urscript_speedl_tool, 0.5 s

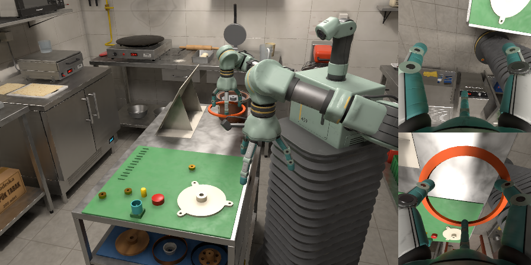R 110 591 1384, 0 100 -1, 82 -1 -57, 122, tips 0 -69 147, 60 34 147, -59 35 147. L 146 476 720, 0 100 0, -39 0 92, 142, tips 0 82 147, 71 -41 147, -71 -41 147. Base. Camera 779, -1 46 89, 100 3 0

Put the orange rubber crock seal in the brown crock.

speedl(in_tool([0.207, -0.094, 0.003, 0.00, 0.00, 0.00]), a=5) # right
rq_move(0) # right
set_thumb([0.000, -0.002, -0.001]) # right
set_index([0.005, 0.003, -0.003]) # right
set_middle([-0.004, 0.000, -0.002]) # right
speedl(in_tool([0.000, 0.000, 0.000, 0.00, 0.00, 0.00]), a=5) # left
rq_move(0) # left
set_thumb([0.000, 0.000, 0.000]) # left
set_index([0.000, 0.000, 0.000]) # left
set_middle([0.000, 0.000, 0.000]) # left
set_base([0.000, 0.000, 0.000])
